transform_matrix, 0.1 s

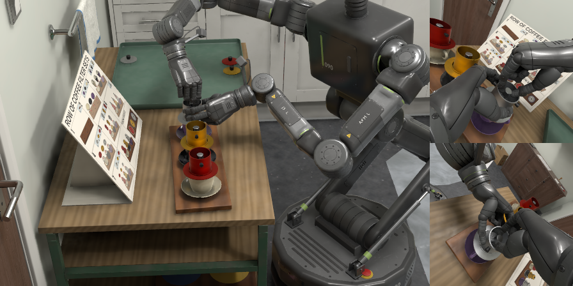R 503 -200 143, 0 -1 -100, 8 100 -1, 4, tips 14 33 124, 16 60 125, 7 44 67, -10 41 60, -21 40 54. L 505 -197 121, 40 -82 -41, -90 -43 0, 51, tips 16 -12 125, 25 -78 125, 7 -78 125, -10 -43 56, -22 -42 51. Base. Camera 1378 1207 1099, -47 -69 -56, -82 57 -2
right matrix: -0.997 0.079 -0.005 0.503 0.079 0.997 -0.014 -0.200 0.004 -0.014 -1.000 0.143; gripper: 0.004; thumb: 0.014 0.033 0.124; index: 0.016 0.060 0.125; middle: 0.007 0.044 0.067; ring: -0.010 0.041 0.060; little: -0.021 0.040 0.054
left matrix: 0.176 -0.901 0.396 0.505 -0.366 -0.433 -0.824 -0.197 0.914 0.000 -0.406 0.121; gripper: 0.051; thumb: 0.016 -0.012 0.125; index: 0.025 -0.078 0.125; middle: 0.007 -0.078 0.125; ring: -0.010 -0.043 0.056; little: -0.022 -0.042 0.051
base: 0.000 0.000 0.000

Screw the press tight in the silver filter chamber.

right matrix: -0.866 0.501 -0.003 0.504 0.501 0.866 -0.007 -0.200 -0.001 -0.008 -1.000 0.143; gripper: 0.000; thumb: 0.017 0.045 0.120; index: 0.017 0.046 0.121; middle: 0.007 0.044 0.064; ring: -0.010 0.042 0.056; little: -0.022 0.041 0.052
left matrix: 0.176 -0.900 0.398 0.505 -0.365 -0.436 -0.823 -0.196 0.914 0.000 -0.406 0.120; gripper: 0.036; thumb: 0.017 -0.043 0.118; index: 0.023 -0.063 0.123; middle: 0.006 -0.064 0.121; ring: -0.010 -0.044 0.056
